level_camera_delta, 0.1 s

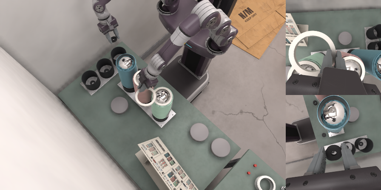R -207 1126 758, 19 95 -24, -78 -1 -63, 39. L -52 1146 462, -40 89 -22, -48 0 88, 11. Base. Camera 1574, -4 94 35, 100 4 0

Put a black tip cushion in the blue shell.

R500500500500500500490 L500500500500500500489 B480504500
